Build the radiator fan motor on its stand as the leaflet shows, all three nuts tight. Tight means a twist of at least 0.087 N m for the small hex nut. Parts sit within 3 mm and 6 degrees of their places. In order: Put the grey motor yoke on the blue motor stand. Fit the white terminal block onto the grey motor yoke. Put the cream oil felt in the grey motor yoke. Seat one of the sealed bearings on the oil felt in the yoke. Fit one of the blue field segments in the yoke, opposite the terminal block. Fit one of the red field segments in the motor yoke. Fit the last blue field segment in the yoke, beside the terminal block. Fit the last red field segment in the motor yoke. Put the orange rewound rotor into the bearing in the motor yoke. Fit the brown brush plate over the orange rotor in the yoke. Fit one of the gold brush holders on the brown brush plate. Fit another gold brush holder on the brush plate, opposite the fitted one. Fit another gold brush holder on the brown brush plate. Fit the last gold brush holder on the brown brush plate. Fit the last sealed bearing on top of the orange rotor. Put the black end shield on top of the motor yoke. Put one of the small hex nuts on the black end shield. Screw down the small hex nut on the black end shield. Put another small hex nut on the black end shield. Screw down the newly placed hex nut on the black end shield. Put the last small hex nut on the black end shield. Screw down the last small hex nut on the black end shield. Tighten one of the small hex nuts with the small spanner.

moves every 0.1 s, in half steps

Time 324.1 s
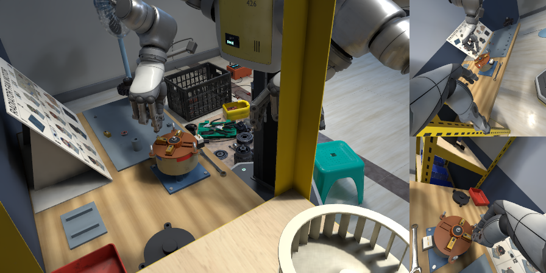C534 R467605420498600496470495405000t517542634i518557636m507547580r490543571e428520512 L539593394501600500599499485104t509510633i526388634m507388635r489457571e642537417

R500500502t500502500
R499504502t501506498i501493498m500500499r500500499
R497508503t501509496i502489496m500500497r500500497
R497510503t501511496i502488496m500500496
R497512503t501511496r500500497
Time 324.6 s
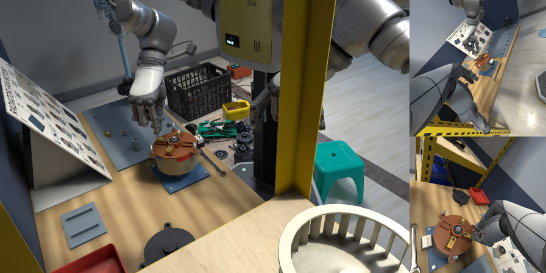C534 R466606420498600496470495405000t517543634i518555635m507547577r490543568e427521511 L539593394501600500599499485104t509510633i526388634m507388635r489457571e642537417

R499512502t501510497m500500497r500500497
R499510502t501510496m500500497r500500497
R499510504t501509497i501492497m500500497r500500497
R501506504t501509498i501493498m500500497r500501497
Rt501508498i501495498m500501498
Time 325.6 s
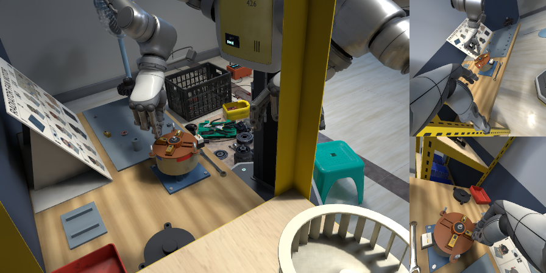C534 R466610419498600496470495405000t518544634i519556636m507548570r489545562e427523511 L539593394501600500599499485104t509510633i526388634m507388635r489457571e642537417

R500502502t501511497m500500498r500501498
R501502504t501510497
R501502504t501510497
R501502504t501510496
R501502504t501510496m500500499
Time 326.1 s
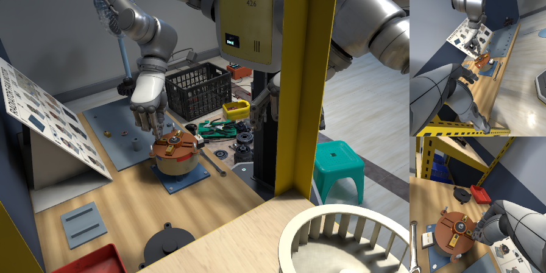C534 R466611420498600496470495405000t518544634i519556636m507548568r489546561e427523510 L539593394501600500599499484104t509510633i526388634m507388635r489457571e642537417

R501502504t501510496r500500499
R500502502t501510497
R500502502t501510497
Rt501510497
R501502504t501511497
Rt501511497
R500498502t501510497
Rt501510496
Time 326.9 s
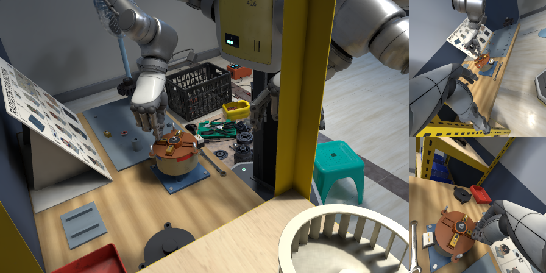C534 R466611420498600496470495405000t518545635i519556636m507548567r489546560e427523510 L539592394501600500599499484104t509510633i526388634m507388635r489457571e642537417

Rt501510496
Rt501510496
Rt501510497
Rt501510497
R499496504t501510497
R499480504t500505498i500494498m500500503r500499502
R499462504t499495499i499506500m500498507r500498506
R496464509500504500500t498488500i498515501m500498509r500499508
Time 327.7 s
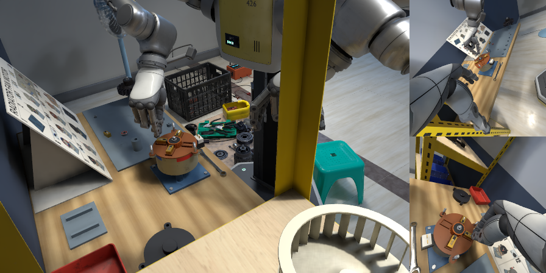C534 R466607420498600496470495405000t517543634i518556636m507548570r489545562e427521511 L539593394501600500599499485104t509510633i526388634m507388635r489457571e642537417

R490478517500508500500t498487500i498517501m499500507r500500507
R474488527498510500500i499510500m500500503r500499506
R458492539498512500500m500500502
R449494550498514500500t500499500m500500502
R444498557498516500500m500500502
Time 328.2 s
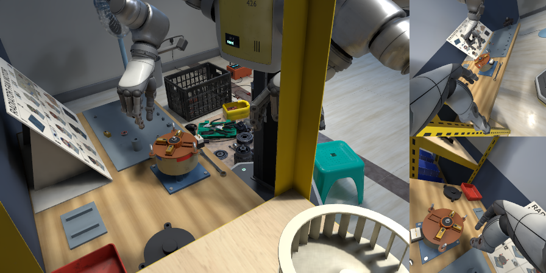C534 R457604428497600495460494409012t515531634i517570636m507547578r489543571e423518520 L539593394501600500599499484104t509510633i526388634m507388635r489457571e642537417

R445500559500516500500m500500502
R449500558500516500500e481492546
R446506555500518500500
R441512554500518502500
R441516554500518502500
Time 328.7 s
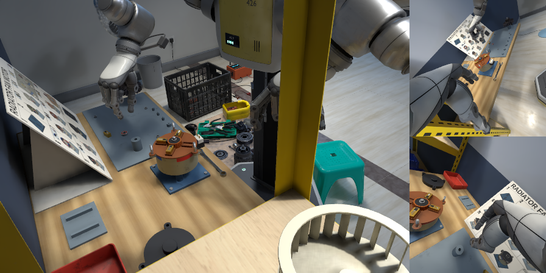C534 R442605442496600494446493416012t515531634i517571636m507547580r489543571e416517534 L540593394501600500599499485104t509510633i526388634m507388635r489457571e642537417

R446520555500518500500
R448522554500518500500
R451524551500516502500
R456526546500516502500e488510526
R459530541500516502500
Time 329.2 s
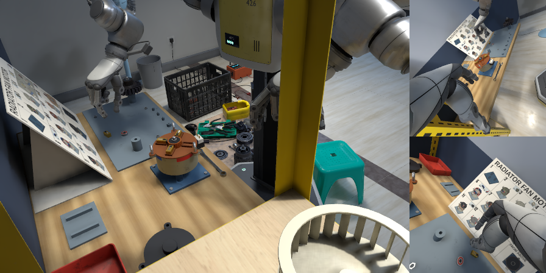C534 R427612456495600494433492426012t515531634i517571636m507547580r489543571e411520546 L539592394501600500599499484104t509510633i526388634m507388635r489457571e642537417

R464528536500516502500
R471530532500514500500
R476534527
R478538520
R484542516
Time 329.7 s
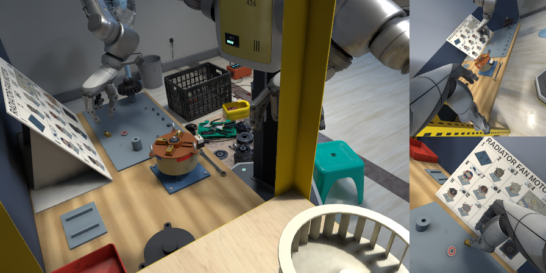C534 R419622463494600495426492433012t515531634i517571636m507547580r489543571e408526550 L539592394501600500599499485104t509510633i526388634m507388635r489457571e642537417

R489540515
R496526509
hold
R501500504
R501498504
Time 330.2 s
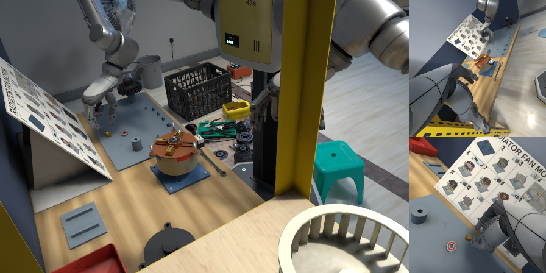C534 R417628465494600495427492433012t515531634i517571636m507547580r489543571e406530550 L539593394501600500599499484104t509510633i526388634m507388635r489457571e642537417

hold
R499500502
R499504502
R499506504
R500508506500502500500
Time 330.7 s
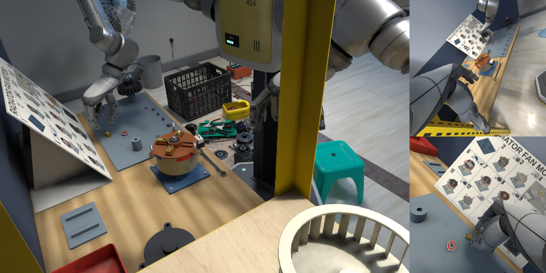C534 R417629465494600495426492433012t515531634i517571636m507547580r489543571e406530550 L539593394501600500599499484104t509510633i526388634m507388635r489457571e642537417

R500508506
R499508504
R499510502
R499510502
R499508502
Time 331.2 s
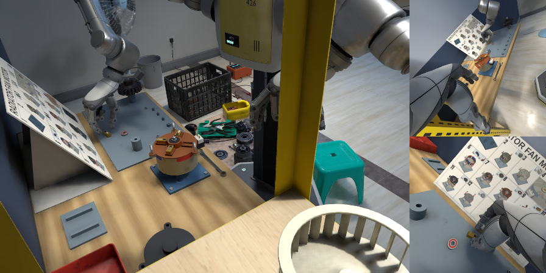C534 R417632465494600495426492433012t515531634i517571636m507547580r489543571e406532549 L539593394501600500599499484104t509510633i526388634m507388635r489457571e642537417

R500508502
R503508503e501502489
R501508504
R500506502
R500506502
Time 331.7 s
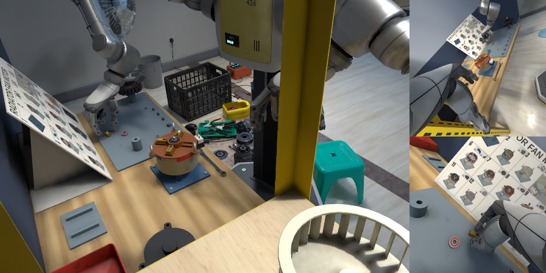C534 R417634465494600495426492433012t515531634i517571636m507547580r489543571e406533548 L539593394501600500599499485104t509510633i526388634m507388635r489457571e642537417

hold
hold
R500500502t500501500i500497500
Rt501505500i500494500
Ri500494500
Rt501505500i501493500
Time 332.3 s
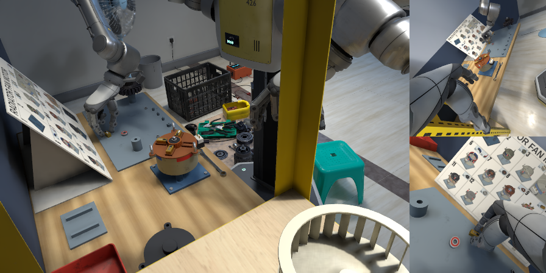C534 R417634465494600495426492433005t516535634i517565636m507547580r489543571e405534547 L539592394501600500599499484104t509510633i526388634m507388635r489457571e642537417

Rt501504500i501493500
Rt501504500i501493500
Rt500501500i500497499
Rt501505498i501494497m500500499
Rt501509497i502490496m500500497r500500497
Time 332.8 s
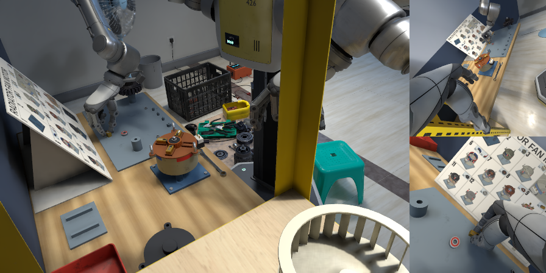C534 R417634465494600495426492433002t516536634i518560636m507547580r489543571e405534548 L539593394501600500599499485104t509510633i526388634m507388635r489457571e642537417

Rt501511496i502489496m500500496
Rt501510497i501490497r500500497
Rt501510497m500500497r500500497
Rt501510498m500500497r500500497
Rt501510497m500500497r500500497
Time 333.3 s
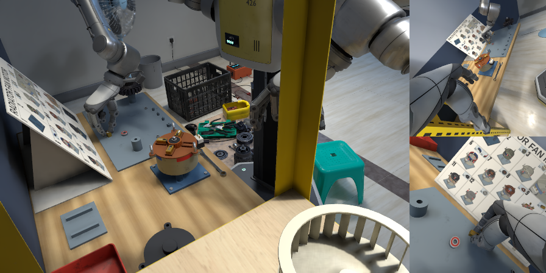C534 R417634465494600495426492433000t516537634i517560636m507547574r489544566e405534547 L539592394501600500599499484104t509510633i526388634m507388635r489457571e642537417

Rt501509497m500500497r500501497
Rt501509497m500500497r500501497
hold
Rt501510497m500500497r500501497
hold
Rt501510497m500501498r500501498
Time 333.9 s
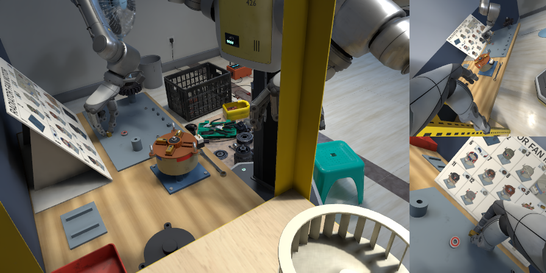C534 R417634465494600495426492433001t516537634i517560636m507547570r489545561e405534547 L539592394501600500599499485104t509510633i526388634m507388635r489457571e642537417

R501494504t501510497m500501498r500501499
R503488503t501510497
R503482503t501510497m500501499r500501500
R501478504t501510497
R501476504t501510497
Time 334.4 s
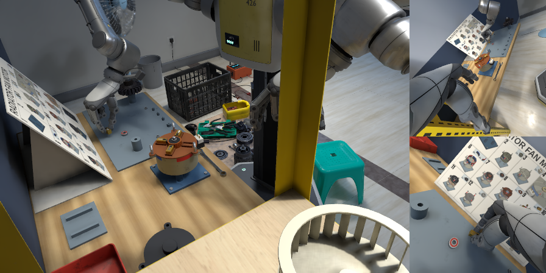C534 R417631466494600495426492433002t516537634i517560636m507549568r489547560e406532549 L539593394501600500599499484104t509510633i526388634m507388635r489457571e642537417

R503478503t501510497
R503478503t501510497
R503478503t501510497
R503480503t501510497
R501484504t501510497
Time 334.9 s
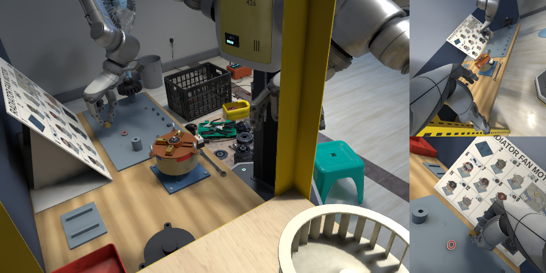C534 R418626466494600495426492433002t516537634i517560636m507549568r489547560e407528551 L539592394501600500599499485104t509510633i526388634m507388635r489457571e642537417

R500490502t501510497
R500496502t501510497
Rt501510497
Rt500510497
R501496504t500510497
R508482500t500510497
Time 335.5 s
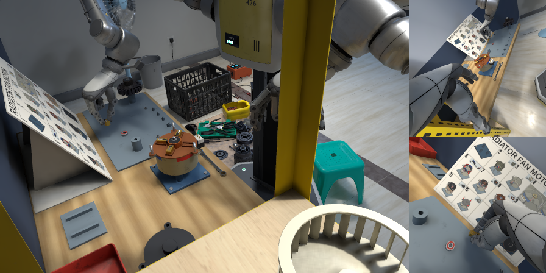C534 R418624466494600495426492433002t516537634i517560636m507549568r489547560e407527551 L539593394501600500599499484104t509510633i526388634m507388635r489457571e642537417

R517466494500498500500t500510497
R520454491500494500500t500510497
R524452488501494498500t500510497
R527452485501494498500t500510497
R531456482502494500500t500510497e517470485
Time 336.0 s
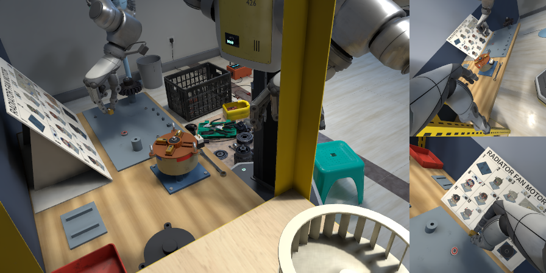C534 R425612462495600496429493430002t516537634i517560636m507549568r489547560e410521551 L539592394501600500599499485104t509510633i526388634m507388635r489457571e642537417

R534466479500492500500t500510497e517476479
R539474474500490498500t500510497
R544476468500488498500t500510497
R549476465500486500500t500510497
R552478460500486500500t500510497
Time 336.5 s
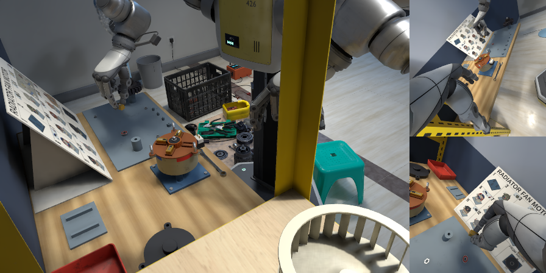C534 R435606454495600496436494423002t516537634i517560636m507549568r489547560e414516543 L539592394501600500599499485104t509510633i526388634m507388635r489457571e642537417

R555482457500484500500t500510497
R559484454500484500500t500510497
R561486454498486499500t500510497e525494444
R563490453498486499500t500510497
R563492455500486500500t500510497
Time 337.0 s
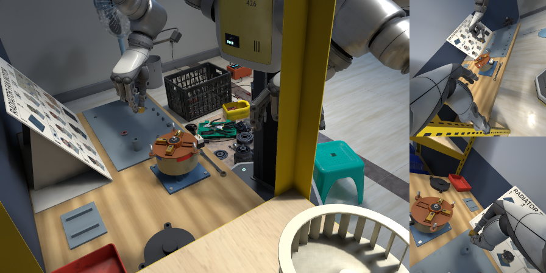C534 R454602440496600495449494414002t516537634i517560636m507549568r489547560e421514529 L540593394501600500599499484104t509510633i526388634m507388635r489457571e642537417

R561494456500486500500t500510497
R557494455498486499500t500510497
R557496455500486498500t500510497
R561496454500486500500t500510497
R563498453500488500500t500510497e537506443
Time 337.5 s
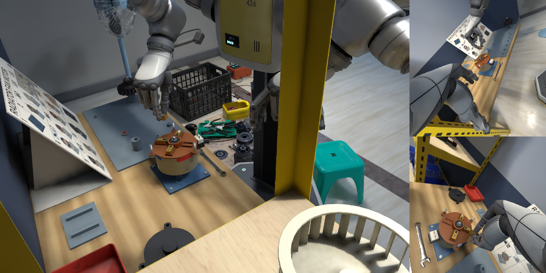C534 R470601426497600496460495408002t516537634i517560636m507549568r489547560e429515514 L539592394501600500599499484104t509510633i526388634m507388635r489457571e642537417

R559502454500488500500t500510497e538510447
R549506459500488500500t500510497e530516455
R539506466500490498500t500510497
R529508476498492499500t500510497
R521514484498494500500t500510497
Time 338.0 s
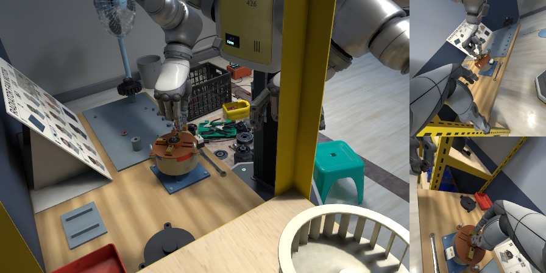C534 R482603416497600497469496405002t516537634i517560636m507549568r489547560e437518503 L539593394501600500599499484104t509510633i526388634m507388635r489457571e642537417

R514528490t500510497
R511540495t500510497
R506528499t500510497
R502508501t500510497
Rt500510497
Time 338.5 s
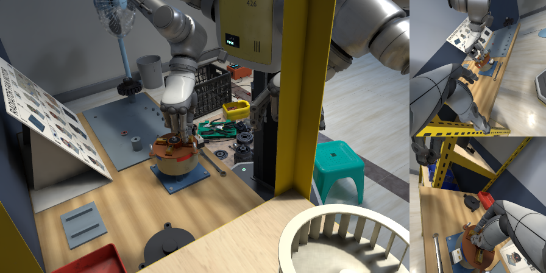C534 R484610414497600496469496405002t516537634i517560636m507549568r489547560e439522499 L539593394501600500599499484104t509510633i526388634m507388635r489457571e642537417

Rt500510497
Rt500510497
R499500504t500510497
R499502504t500510497
R499504504t500510497
R499504504t500510497
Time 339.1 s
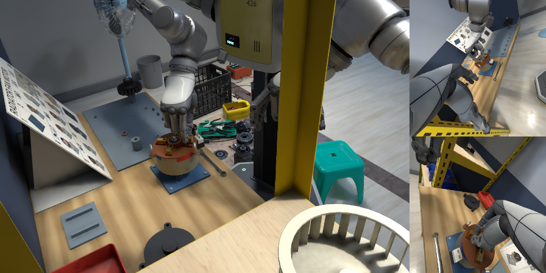C534 R484611415497600496469495405002t516537634i517560636m507549568r489547560e438523499 L539593394501600500599499485104t509510633i526388634m507388635r489457571e642537417

R499504504t500510497
R499504504t500510497
Rt500510497
Rt500510497
Rt500510497
Rt500510497
Rt500510497
R500500502t500510497
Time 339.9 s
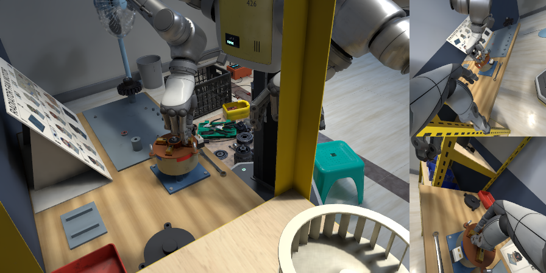C534 R484612415497600496469495405002t516537634i517560636m507549568r489547560e438523499 L539593394501600500599499484104t509510633i526388634m507388635r489457571e642537417

Rt500510497
R500500502t499510497
R500500502t499510497i502490496
R500502502t499510497
R500502502t499510497
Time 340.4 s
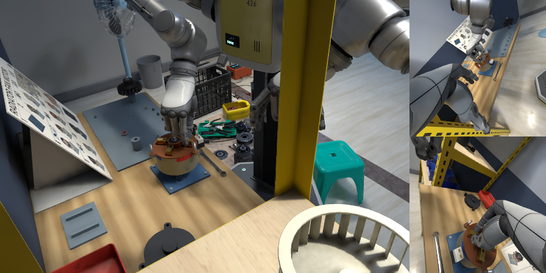C534 R484612415497600496469495405002t516537634i518560635m507549568r489547560e438524499 L539592394501600500599499484104t509510633i526388634m507388635r489457571e642537417

R501502504t499509498
Rt499509498
R499500504t499510497
Rt499510497
Rt499510497
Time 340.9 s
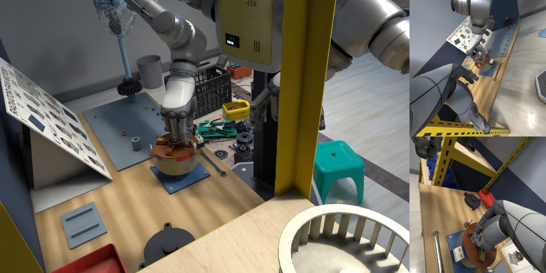C534 R484613415497600496469495405000t517538634i518558635m507549568r489547560e438524499 L539593394501600500599499484104t509510633i526388634m507388635r489457571e642537417

Rt499509497
Rt499507498i501493498
Rt499503499i500497499
Rt500499500i500500499
Ri500501500
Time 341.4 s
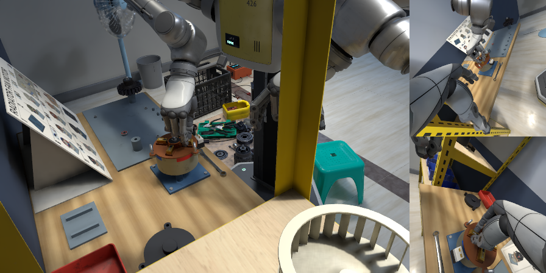C534 R484613415497600496469495405001t516537634i518560635m507549568r489547560e438524499 L539593394501600500599499485104t509510633i526388634m507388635r489457571e642537417

Rt500499500
Rt500499500i500501500
Rt500497500i500502500
Rt499494500i499508500m500499503r500499503
Rt499494500i499509500m500499506r500498506
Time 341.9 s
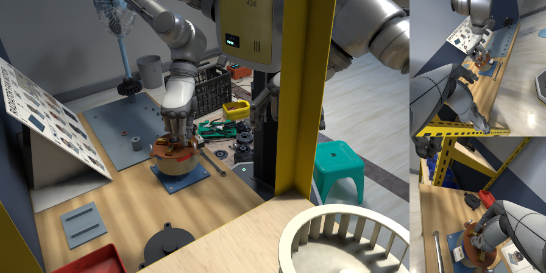C534 R484613415497600496469495405008t516532634i517565635m507548569r489546562e438524499 L539592394501600500599499485104t509510633i526388634m507388635r489457571e642537417

Ri499507500m500500506r500497507
Rt500499500m499500505r500498507
Rm499501504r500499505
Rm500500502
Rm500500502r500500502
Rm500500502
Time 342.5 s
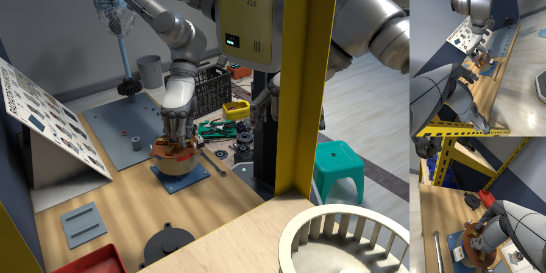C534 R484613415497600496469495405013t515530634i517570635m507548577r489543571e438524499 L539593394501600500599499484104t509510633i526388634m507388635r489457571e642537417

R500492502
R500486502m500500502
R501480504
R501476504m500499501
R499476504m500499501
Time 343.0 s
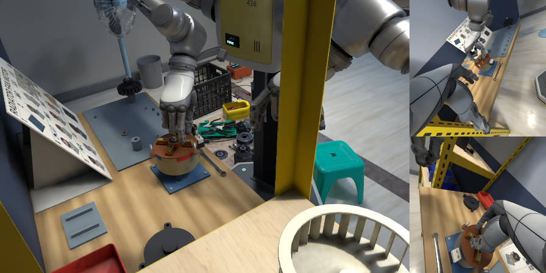C534 R484609415497600496469495405013t515530634i517570635m507548579r489543571e438522500 L539592394501600500599499484104t509510633i526388634m507388635r489457571e642537417

R497476503m500499501
R497478505
R497480505
hold
hold
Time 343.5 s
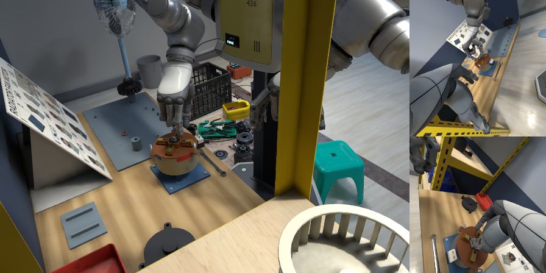C534 R483604415497600496469495405012t515530634i517570635m507547580r489543571e438520502 L539592394501600500599499484104t509510633i526388634m507388635r489457571e642537417

R501498504
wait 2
Rt501504500i500496500
R500498502
Ri500496500
Rt500503500i500496500
Rt500503500i500496500
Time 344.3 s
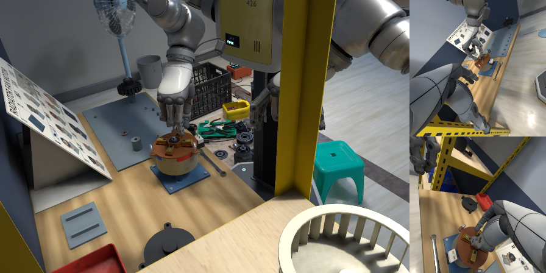C534 R483604415497600496469495405006t516534634i517566635m507547580r489543571e438520502 L539593394501600500599499484104t509510633i526388634m507388635r489457571e642537417

Ri500496500
Rt500503500i500496500
Rt500503500i500496500
Rt501503500i501495500
Rt501503500i501495500
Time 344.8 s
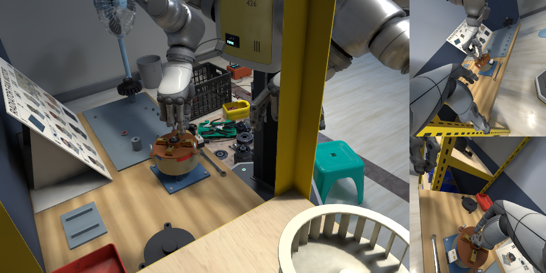C534 R483604415497600496469495405000t517539634i517559636m507547580r489543571e438520502 L539593394501600500599499484104t509510633i526388634m507388635r489457571e642537417

Rt501503501i501496500
Rt500503501i500497500
R505502503t501504501
R509504502t500502499i500498499
R511506501t501507498i501493498m500500499r500500499
